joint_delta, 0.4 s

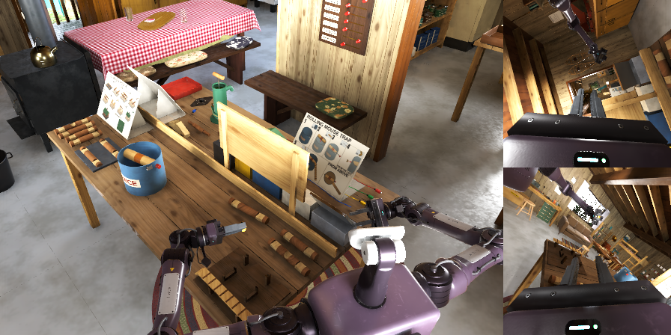R joints 76 81 -96 99 3 73 -152, 455 -212 261, 0 100 -1, 70 1 71, 32. L joints 74 85 -76 104 -3 71 149, 455 228 366, 0 -100 1, 43 -1 -90, 12. Torso joints 744. Base. Camera -405 447 1339, 75 -22 -63, -29 -96 -1

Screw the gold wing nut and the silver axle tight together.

R496516500504509513501500 L506509505525494485500488 B475610495
